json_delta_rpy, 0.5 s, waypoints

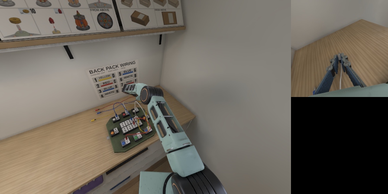R 674 96 41, 20 -77 -60, -97 -25 0, 11. Head 2 42. Camera 4 139 683, 74 3 -67, 4 -100 0

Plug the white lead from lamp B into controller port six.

{"arm": {"position": {"x": -16.6, "y": 10.4, "z": 82.1}, "rotation": {"roll": 21.8, "pitch": 2.3, "yaw": -21.7}, "grip": 0.00}, "head": {"pan": 0.0, "tilt": -0.1}}
